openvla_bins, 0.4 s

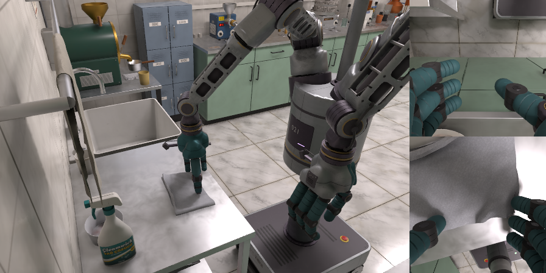R -34 173 1266, 7 85 53, -9 -52 85, 112, tips 0 -72 232, 37 69 234, 0 68 235, -37 68 235. L 351 255 904, 1 86 52, 91 -22 36, 60, tips 0 45 232, 37 -43 235, 0 -43 235, -37 -43 235. Camera 1695, 0 -86 -52

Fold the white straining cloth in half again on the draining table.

129 129 126 129 126 127 153 128 126 128 128 131 128 128 129 128 128 129 128 128 128 128 128 128 128 76 128 128 128 128 128 128 128 128 128 128 128 128
